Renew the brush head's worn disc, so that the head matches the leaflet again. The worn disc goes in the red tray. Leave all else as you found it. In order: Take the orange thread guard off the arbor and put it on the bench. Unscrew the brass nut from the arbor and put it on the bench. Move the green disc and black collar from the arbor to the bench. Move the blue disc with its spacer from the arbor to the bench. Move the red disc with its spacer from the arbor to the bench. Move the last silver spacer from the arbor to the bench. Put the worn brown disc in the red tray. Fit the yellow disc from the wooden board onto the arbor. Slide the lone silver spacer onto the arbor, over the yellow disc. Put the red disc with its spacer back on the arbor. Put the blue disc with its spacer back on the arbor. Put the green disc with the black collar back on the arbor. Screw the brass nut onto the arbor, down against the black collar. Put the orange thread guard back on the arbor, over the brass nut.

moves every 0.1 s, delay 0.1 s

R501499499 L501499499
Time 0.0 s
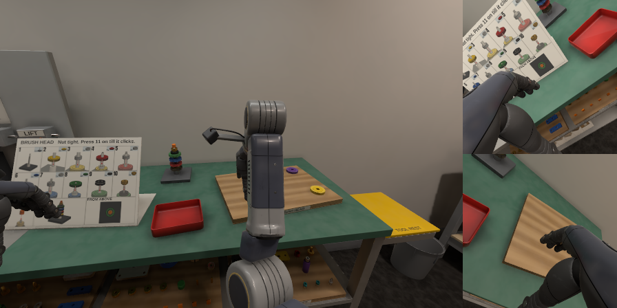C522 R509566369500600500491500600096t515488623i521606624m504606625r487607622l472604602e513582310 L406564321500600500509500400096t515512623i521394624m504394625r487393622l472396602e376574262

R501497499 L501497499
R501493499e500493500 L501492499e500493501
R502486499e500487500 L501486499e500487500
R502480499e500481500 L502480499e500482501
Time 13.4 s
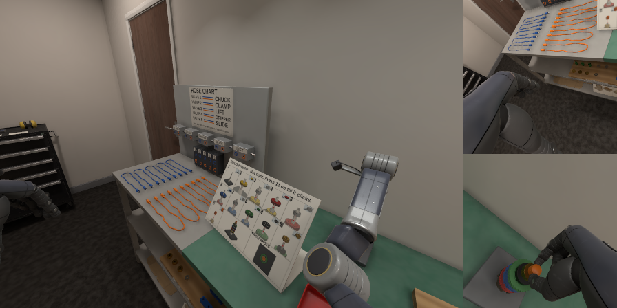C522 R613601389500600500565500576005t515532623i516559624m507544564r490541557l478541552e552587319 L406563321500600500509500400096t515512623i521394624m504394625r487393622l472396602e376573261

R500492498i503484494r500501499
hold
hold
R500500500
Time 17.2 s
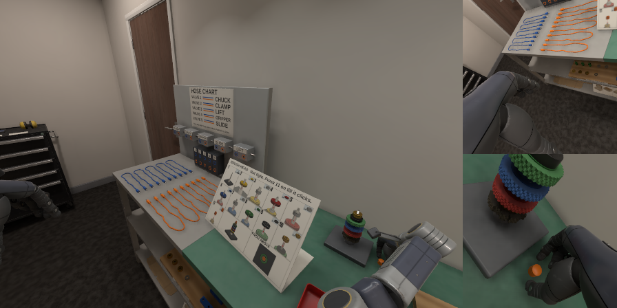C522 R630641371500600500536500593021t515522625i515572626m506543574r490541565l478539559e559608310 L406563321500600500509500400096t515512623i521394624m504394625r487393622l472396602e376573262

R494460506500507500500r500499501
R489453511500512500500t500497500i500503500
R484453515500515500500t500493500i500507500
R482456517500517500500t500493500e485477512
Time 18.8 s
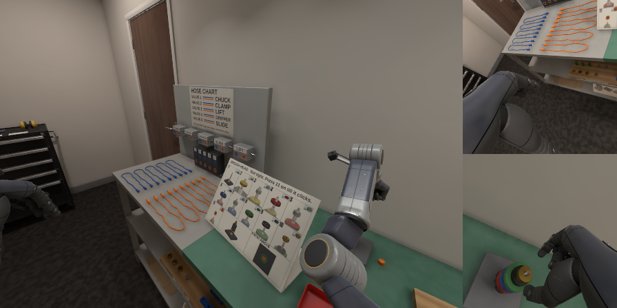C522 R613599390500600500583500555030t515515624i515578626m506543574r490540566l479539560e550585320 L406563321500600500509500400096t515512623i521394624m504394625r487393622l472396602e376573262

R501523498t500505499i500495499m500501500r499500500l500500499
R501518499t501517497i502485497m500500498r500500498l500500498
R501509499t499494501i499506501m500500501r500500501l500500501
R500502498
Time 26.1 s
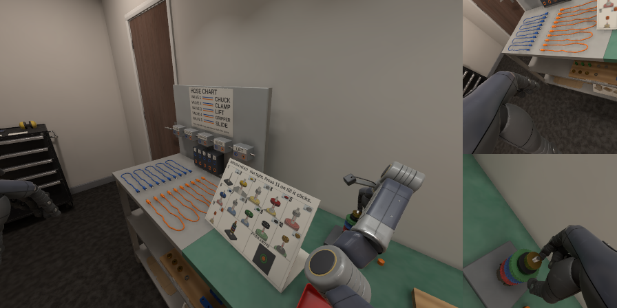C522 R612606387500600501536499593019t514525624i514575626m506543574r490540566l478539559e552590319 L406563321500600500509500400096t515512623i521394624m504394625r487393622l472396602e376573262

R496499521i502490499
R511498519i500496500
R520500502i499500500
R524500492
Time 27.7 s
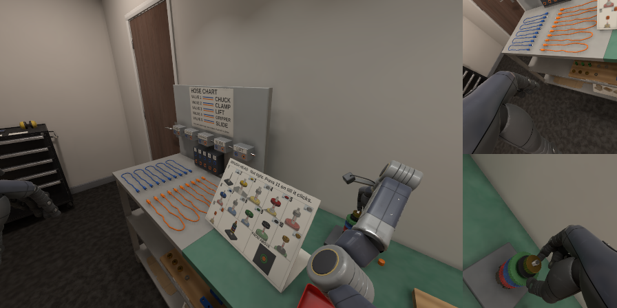C522 R615607385500600500539500592016t516526624i515570626m506543574r490540566l478539559e553591318 L406563321500600500509500400096t515512623i521394624m504394625r487393622l472396602e376574262

R480499509500507500500i500498500
R472499510500506501500
R480500514499506500500i501492499
R500499522499506500500i501489498
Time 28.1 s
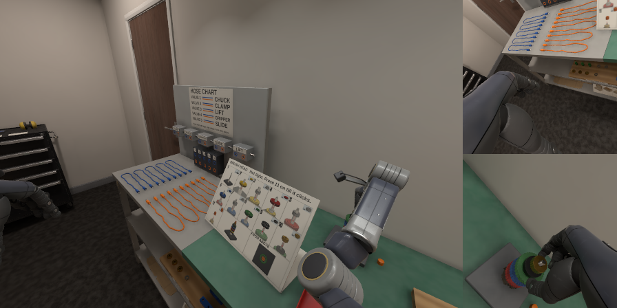C522 R607607389500600500549500587018t515525624i515573626m506543574r490540566l478539559e547591318 L406563321500600500509500400096t515512623i521394624m504394625r487393622l472396602e376574261

R515498517500506500500i500497499
R521499498501505500500i500501500
R522500487501504500500
R525500486t496501500
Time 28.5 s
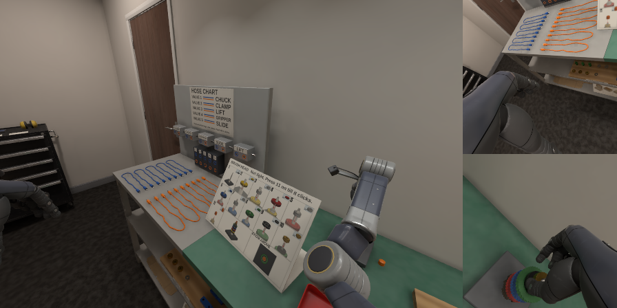C522 R613606393500600500556500583018t521523625i515568625m506543574r490540566l478539559e553588319 L406563321500600500509500400096t515512623i521394624m504394625r487393622l472396602e376574261

R519500483t492505499
R502500476t492510499
R486501482t498504499e480510497
R481499501
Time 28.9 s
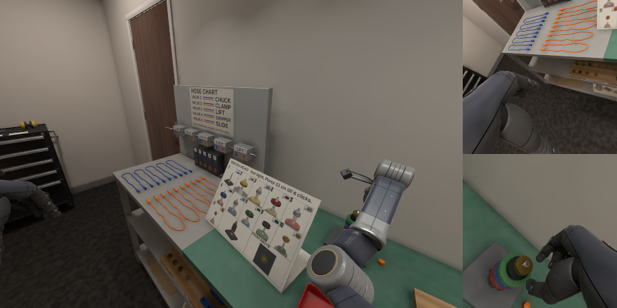C522 R616607385500600500557500582016t514525624i515569625m506543574r490540566l478539559e550592318 L406563321500600500509500400096t515512623i521394624m504394625r487393622l472396602e376574262

R479499512t502499500
R475499511
R482500514i502493500
R501499521i502490499
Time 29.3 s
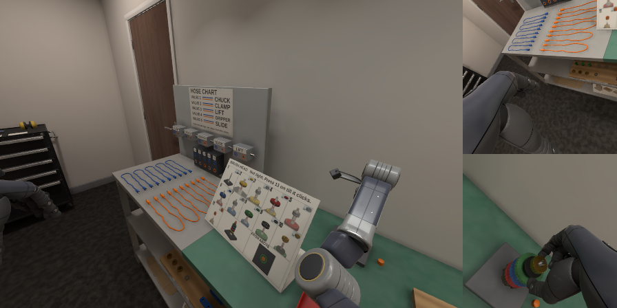C522 R608606388500600500557499582020t515525624i514576626m506543574r490540566l478539559e547592318 L406563321500600500509500400096t515512623i521394624m504394625r487393622l472396602e376574262

R516498516i500497499
R520499497
R521500486i499501500
R525500486t496501500
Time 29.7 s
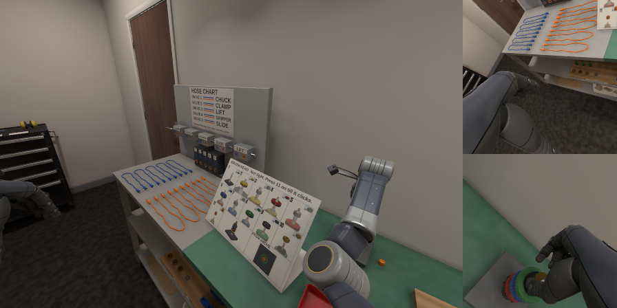C522 R613606393500600500556500583017t521523624i515568625m506543574r490540566l478539559e553588319 L406563321500600500509500400096t515512623i521394624m504394625r487393622l472396602e376574261

R519500483t492504500
R503500476t491510499
R486501482t497505499
R481500500t500501500
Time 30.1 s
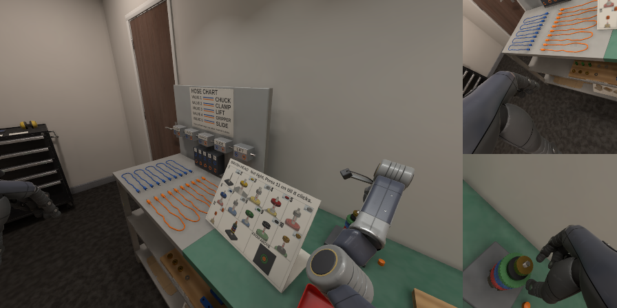C522 R616606385500600500557500582016t513525624i515568625m506543574r490540566l478539559e550592318 L406563321500600500509500400096t515512623i521394624m504394625r487393622l472396602e376574262

R479499511t502499500
R475498512e487496501
R481499515
R500499522i502490499
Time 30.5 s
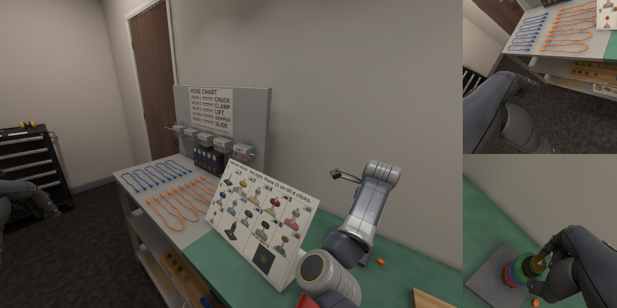C522 R607606389500600500557500582018t515525624i514574626m506543574r490540566l478539559e546591318 L406563321500600500509500400096t515512623i521394624m504394625r487393622l472396602e375574262

R516498516i500496500
R521499497i500499500
R522500486i500501500
R525500486
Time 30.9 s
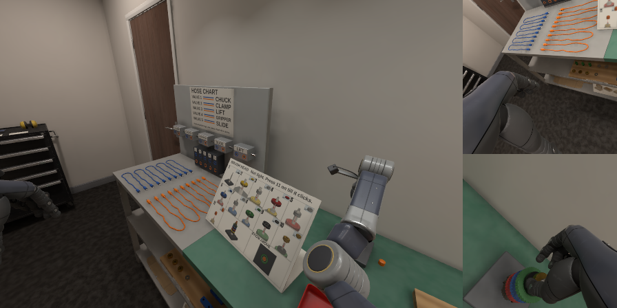C522 R613606393500600500556500583018t521523625i515568625m506543574r490540566l478539559e553588319 L406563321500600500509500400096t515512623i521394624m504394625r487393622l472396602e376574261

R519500483t492505499
R502501476t492510499
R486501482
R481499500t500501500
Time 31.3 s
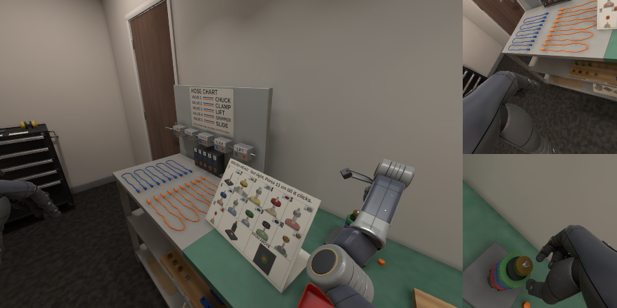C522 R616606385500600500557500582016t514525624i515569625m506543574r490540566l478539559e550592318 L406563321500600500509500400096t515512623i521394624m504394625r487393622l472396602e376574262

R479499511t502499500
R475499512e485497500
R482500515t501499500i502492499
R501499521i501490499
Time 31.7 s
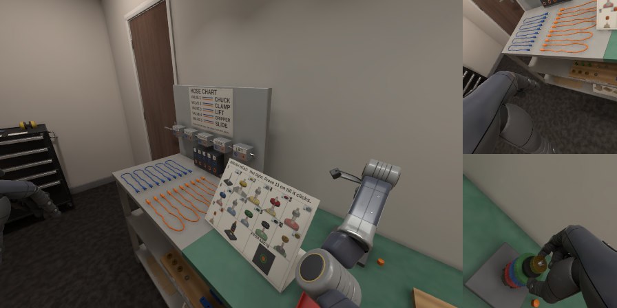C522 R607606389500600500557500582018t515525624i515573626m506543574r490540566l478539559e546591318 L406563321500600500509500400096t515512623i521394624m504394625r487393622l472396602e376573262

R516498516i500497500
R520499497
R522500486i500501500
R526500486
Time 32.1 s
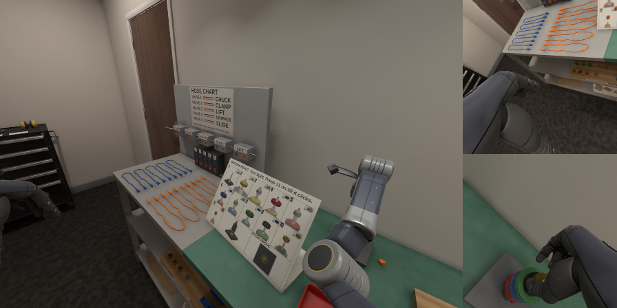C522 R612606394500600500557500583016t519524624i515568625m506543574r490540566l478539559e552587319 L406563321500600500509500400096t515512623i521394624m504394625r487393622l472396602e376573262

R517500489t492504499
R495501494t491511499
R482502498t496508499
R488499499t499504500
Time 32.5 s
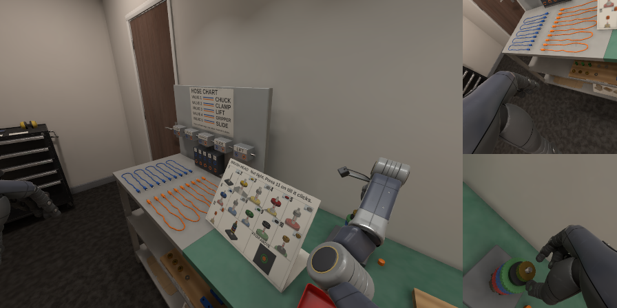C522 R615606390500600500557500582017t513523624i515569625m506543574r490540566l478539559e553589319 L406563321500600500509500400096t515512623i521394624m504394625r487393622l472396602e376574262

Rt502502500
hold
Rt503501500
R503500492
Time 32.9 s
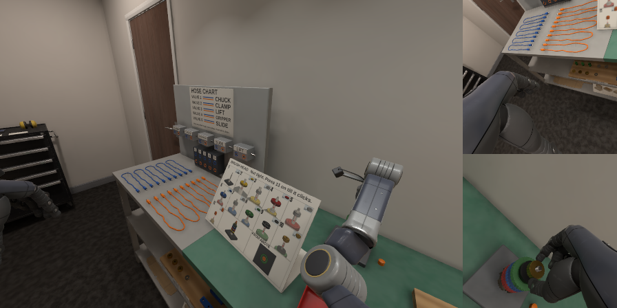C522 R613606390500600500557500582015t513526624i515569625m506543574r490540566l478539559e551590319 L406563321500600500509500400096t515512623i521394624m504394625r487393622l472396602e376573262

R507500481t502500500
R503500484t501499500
R493499500t500498500
R483499511
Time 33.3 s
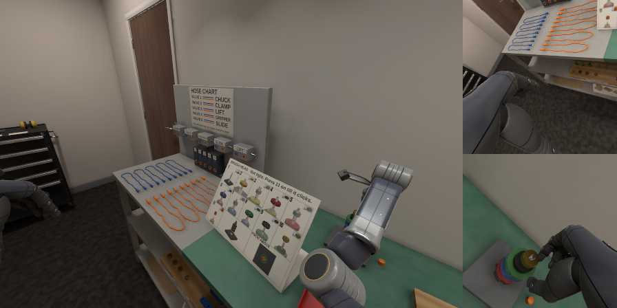C522 R614606385500600500557500582016t515526624i515571625m506543574r490540566l478539559e550592318 L406563321500600500509500400096t515512623i521394624m504394625r487393622l472396602e376573262

R475500512i500496500
R481500515i501492499
R500499522i501489499e510485505
R517498516i500497500e517483505
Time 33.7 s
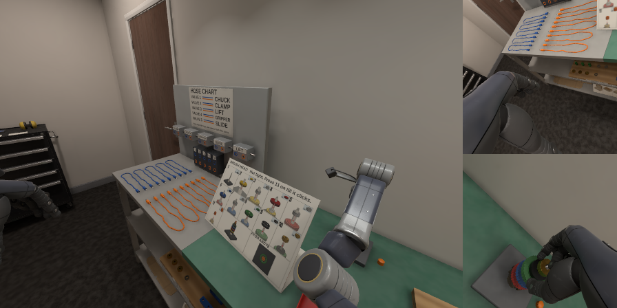C522 R607606392500600500557500582016t515525624i515569625m506543574r490540566l478539559e550589319 L406563321500600500509500400096t515512623i521394624m504394625r487393622l472396602e376573262

R521499497i500501500
R522500486
R525500486
R517500489t492505499
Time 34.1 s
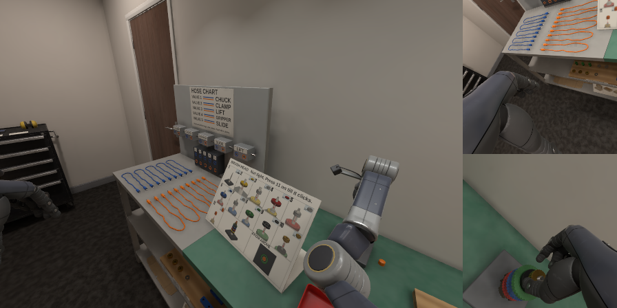C522 R614606392500600500556500583020t522521625i515568625m506543574r490540566l478539559e553587319 L406563321500600500509500400096t515512623i521394624m504394625r487393622l472396602e376574262

R495501494t492510498
R482502498t496507499
R488499499t499503500
Rt501502500
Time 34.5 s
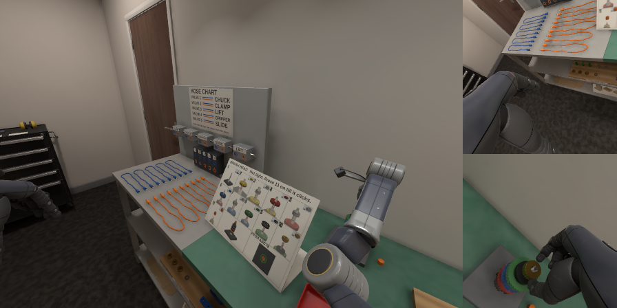C522 R613606390500600500557500582016t512525624i515569625m506543574r490540566l478539559e551590319 L406563321500600500509500400096t515512623i521394624m504394625r487393622l472396602e375574262

R500499499t502501500
Rt503499500i500496500
hold
Ri500496500
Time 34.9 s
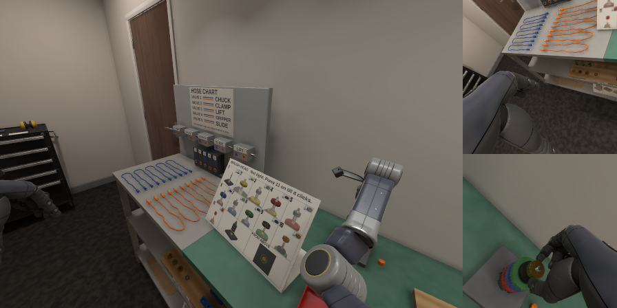C522 R613606390500600500557500582015t514526624i515567625m506543574r490540566l478539559e551590319 L406563321500600500509500400096t515512623i521394624m504394625r487393622l472396602e376574262

Rt500501500i500499500
Rt501507499i501494499m500500499r500500499
Rt501512498i501489497m500500497r500500497l501500497
Rt501514497i502486496
Rm500500497r500500497
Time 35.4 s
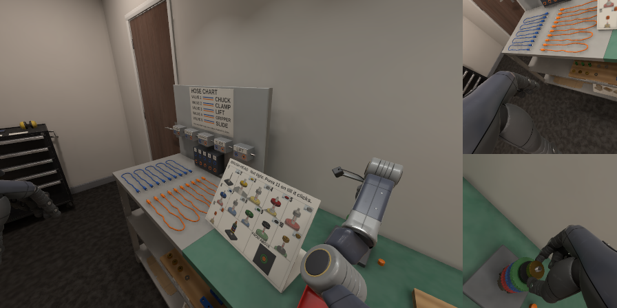C522 R613606390500600500557500582012t515527624i515565625m506543572r490540564l479539558e551590319 L406563321500600500509500400096t515512623i521394624m504394625r487393622l472396602e376574262

R500499499500496500500t501514497i502486496m500500497r500500497l501501497
R500498499500488500500m500500497
R500497499500477500500t501514496m500500497r500500497
R500497499500465501500m500500497r500501497l500500498
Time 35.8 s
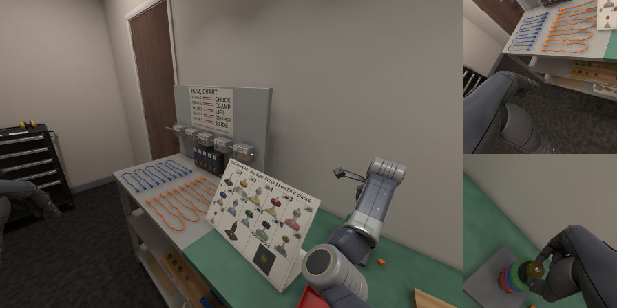C522 R613606390500600500550500587012t516528624i515565625m506543569r490540561l479540555e552589319 L406563321500600500509500400096t515512623i521394624m504394625r487393622l472396602e376574262

R500497499501457501500
R501496499501455500500t496513496i503485495m500500497r500501498l500501498e535477501
R502496499501465500500e530477500
R501496499501483500500t493513496m500501498r499501498l500501499
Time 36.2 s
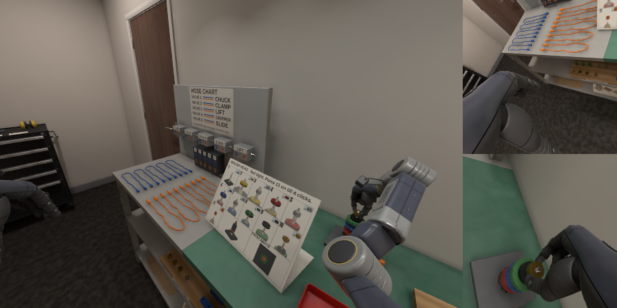C522 R612605390500600500485500599011t520528624i515564625m506543565r491541558l479540552e566581319 L406563321500600500509500400096t515512623i521394624m504394625r487393622l472396602e376574262

R502497498
hold
Rt493514496i502487496m500501499r500502499l500501499
R503495498
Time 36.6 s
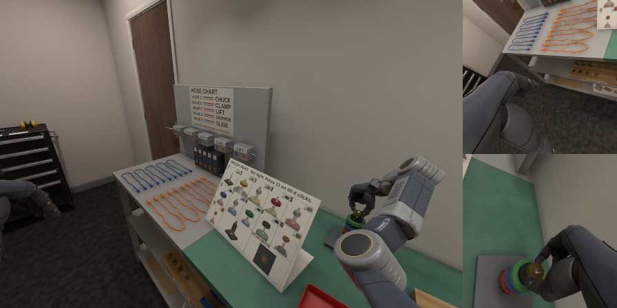C522 R612605390500600500476500597012t516527624i516563625m506544564r490542556l479541551e567580319 L406563321500600500509500400096t515512623i521394624m504394625r487393622l472396602e376573262

R503490499
R503485499
R504482499500501500500
R503485499t500515496
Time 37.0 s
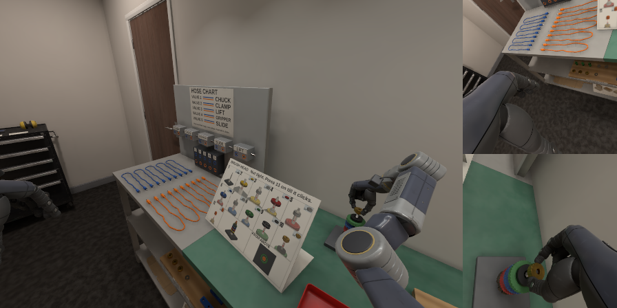C522 R612600390500600501476499597012t513527624i517563625m506545563r490543556l478542551e569576320 L406563321500600500509500400096t515512623i521394624m504394625r487393622l472396602e376573262

Rt502510498i500492498
Rt504506499i500496499
Ri500495499m500499501r500499501l500499501
Rt502506499m500499502r500499502
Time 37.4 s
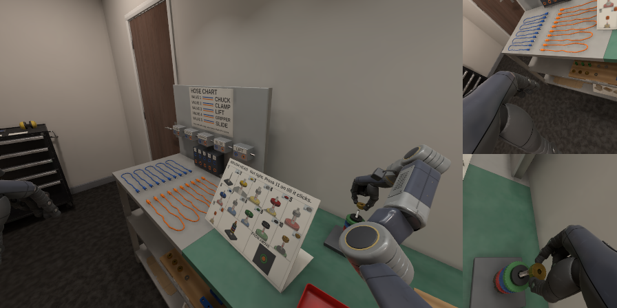C522 R613597390500600500477500597012t513527624i516564625m506545563r490543556l478542551e569575320 L406563321500600500509500400096t515512623i521394624m504394625r487393622l472396602e376573262

Rl501499502
R501498498
R504494497500502500500
R509491496500505500500
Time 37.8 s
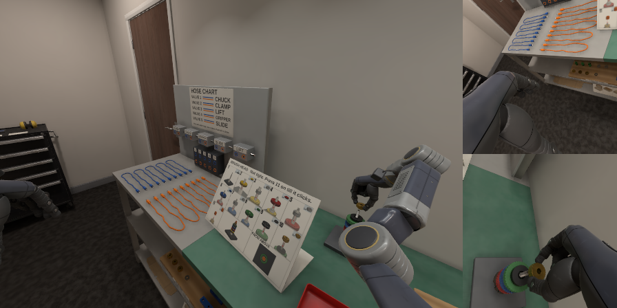C522 R613597390500600500477500597012t514527624i516565625m506544564r490542558l479541553e569575320 L406563321500600500509500400096t515512623i521394624m504394625r487393622l472396602e376573262

R516499494500510500500
R522510492500513500500t501507498i501493498
R526520490500515500500t501508498i501492498l500501499
R529525490500517500500t501510497i501490497m500501499r500501499
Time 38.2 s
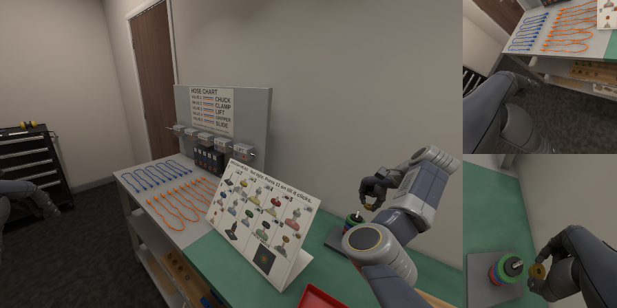C522 R621599387500600500493500600012t515528624i516565625m506544564r490542558l479541553e571579319 L406563321500600500509500400096t515512623i521394624m504394625r487393622l472396602e376573262

R529526490500518500500t501511497i501489497
R528527490500518499500t501512497i502488497r500501499l500500499
R527531490500517499500t501513497i502486496m500500499
R525536491501515500500t501512497i502488496r499500499e502517495
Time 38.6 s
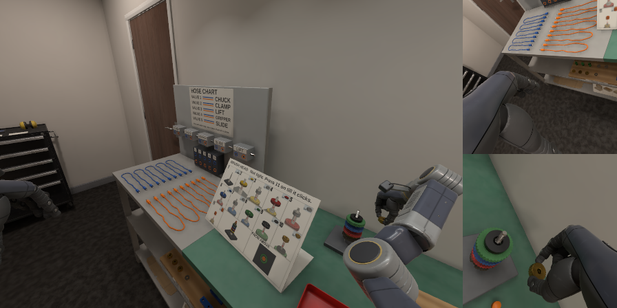C522 R634611383500600500520500598011t515528624i516564625m506545563r490543557l478542551e572587316 L406563321500600500509500400096t515512623i521394624m504394625r487393622l472396602e376573262

R519542493501511500500t501513497i501487496
R512546495500507499500t501514496
R505543497500504499500
R501537498
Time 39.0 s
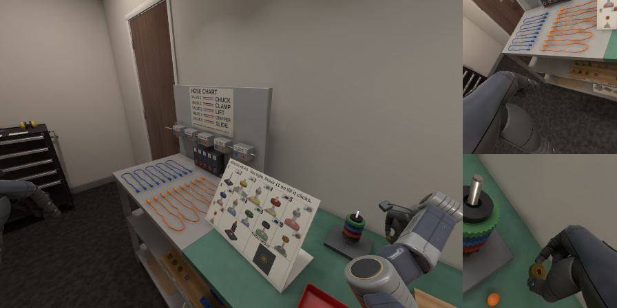C522 R641631381500600500535500594011t515528624i515564625m507545563r489543556l478542551e572596313 L406563321500600500509500400096t515512623i521394624m504394625r487393622l472396602e376574262

R499526499
R499515499t501509498i501492498
R500506499500500500500t500503499i500497499
Rt500499500i500501500
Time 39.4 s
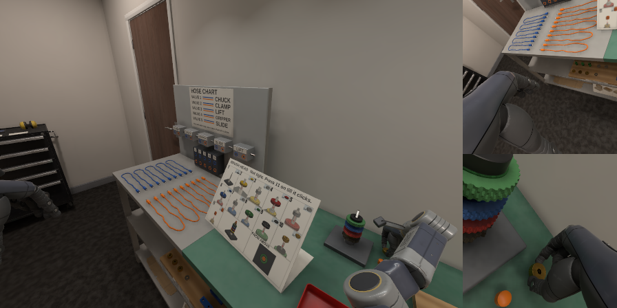C522 R641641381500600500536500593011t515528624i515564625m507545563r489543556l478542551e572599312 L406563321500600500509500400096t515512623i521394624m504394625r487393622l472396602e376574262

Rt500498500i500502500
Rt500497500i500503500
Rt500496500i500504500
Rt500494500i500506500m500499505r500498503l500499504
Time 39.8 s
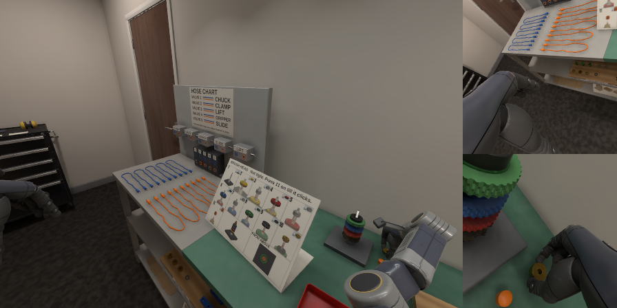C522 R641642381500600500536500593016t514525624i515567625m507545563r489543556l478542551e572599312 L406563321500600500509500400096t515512623i521394624m504394625r487393622l472396602e376574262

Rt500496500i500505500m500499506r500499503l500499503
Rm500500506r501498507l501498506
Rm500500506r500500504l501500503
Rt501500500m500500505r500500504l500501503
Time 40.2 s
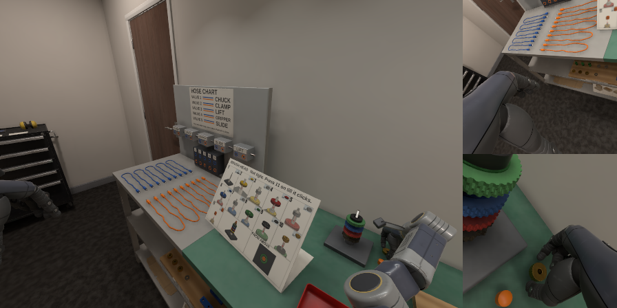C522 R641641381500600500536500593023t514521624i515573625m507544569r490541562l478540556e572599312 L406563321500600500509500400096t515512623i521394624m504394625r487393622l472396602e376574262

Rr500500502l500500502
Rm500500502r500500502
hold
Rr500499501l501500501
R500497499r500499501l501500501
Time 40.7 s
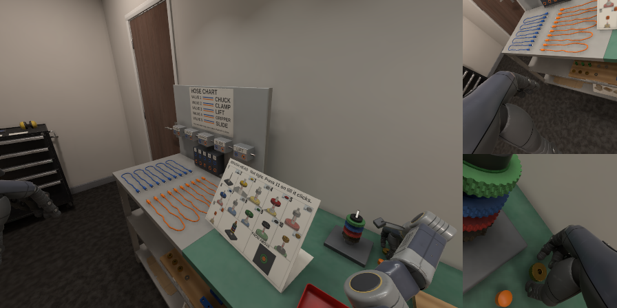C522 R641641381500600500536500593023t515521624i515573625m507544574r490541565l478540559e572599312 L406563321500600500509500400096t515512623i521394624m504394625r487393622l472396602e376574262

R499488499
R497476500500501501500
R491464502501502502500
R485458503502503504500t500495500i500505500e491483510
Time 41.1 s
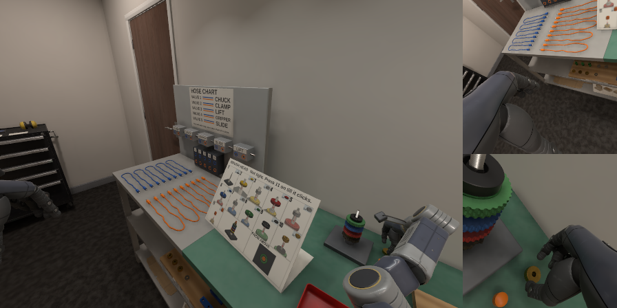C522 R639632381498600501537500593023t515521624i515573625m507544574r490540566l479540559e571596313 L406563321500600500509500400096t515512623i521394624m504394625r487393622l472396602e376574262

R480456505502504505500t500487500i500513500e488480511
R476458506502505506500t500485500i500515500
R473460507503506507500
R471463507504506508500
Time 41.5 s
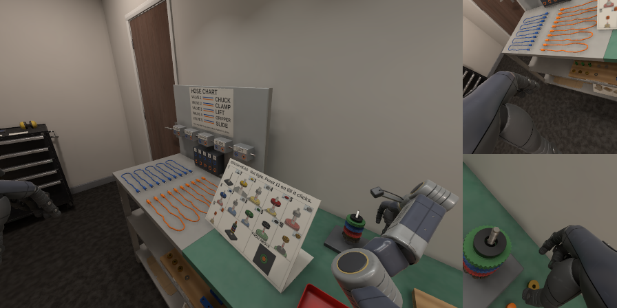C522 R630615384491600504543500590042t515508624i515587625m507544574r490540566l479540559e566590317 L406563321500600500509500400096t515512623i521394624m504394625r487393622l472396602e376574262

R470465508504506508500t500498500
R470467508504506507500
R475474506503505506500
R482482504502504505500
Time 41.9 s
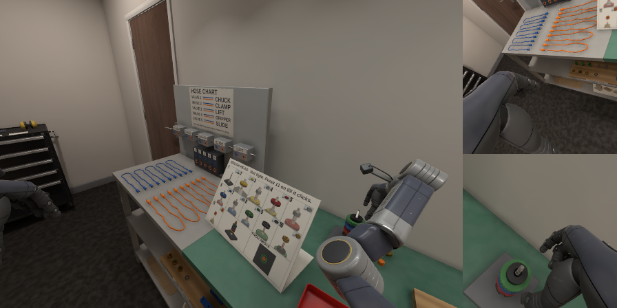C522 R616599389480597513552500585047t515504624i515589625m507544574r490540566l479540559e557584320 L406563321500600500509500400096t515512623i521394624m504394625r487393622l472396602e376574262

R491490502
hold
hold
hold
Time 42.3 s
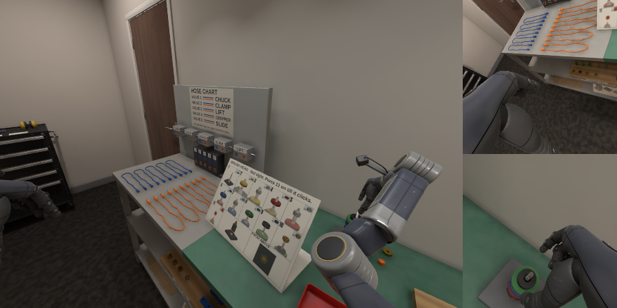C522 R613597389478597514554500584047t515504624i515589625m507544574r490540566l479540559e556583320 L406563321500600500509500400096t515512623i521394624m504394625r487393622l472396602e376574262

R500510499
R500521499
R500529499e492515496
R500532499
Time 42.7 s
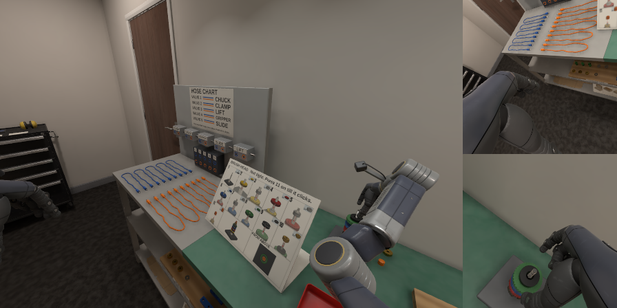C522 R613605389478597514553500584047t515504624i515589625m507544574r490540566l479540559e554587319 L406563321500600500509500400096t515512623i521394624m504394625r487393622l472396602e376574262

R500526499
R501516498
R501507499
R500502499
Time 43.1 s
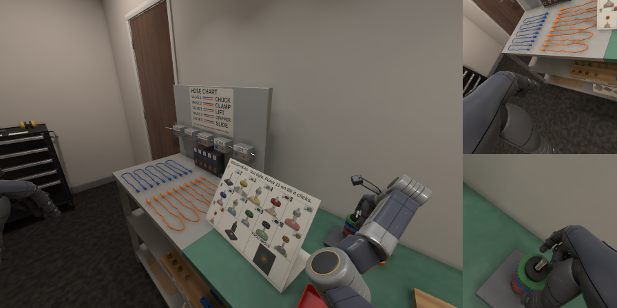C522 R613613389478597514553500585047t515504624i515589625m507544574r490540566l479540559e553591318 L406563321500600500509500400096t515512623i521394624m504394625r487393622l472396602e376573262

hold
Rt500505500i500495500
Rt500513500i500487500
Ri500487500
Rt500501500i500499500
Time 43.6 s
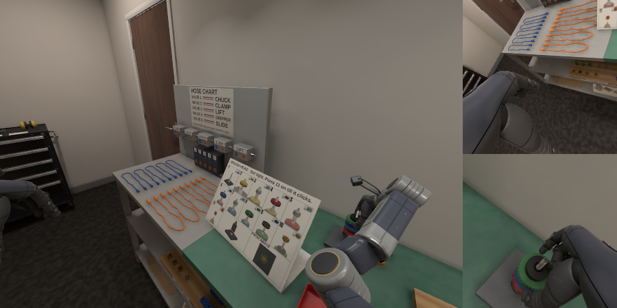C522 R613613389478597514553500585035t515512624i515581625m507544574r490540566l479540559e553591318 L406563321500600500509500400096t515512623i521394624m504394625r487393622l472396602e376573262

Rt500506500i501494500m500500499l500500499
Rt501515498i502485498m500500497r500500497l500500497
Rt501523496i502477496
Rm500500497r500500497
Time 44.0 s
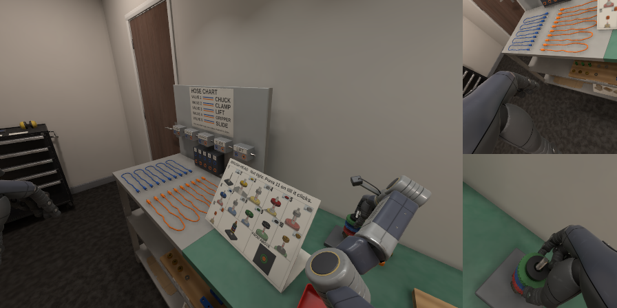C522 R613613389478597514553500585034t515513624i515580625m507544573r490540565l479540558e553591318 L406563321500600500509500400096t515512623i521394624m504394625r487393622l472396602e376573262

Rt502524496i502476495m500500497r500500497l501501498
Rm500500497l501501498
Rm500500497r500500497l501501498
R501498499m500500497r500501497l500500498
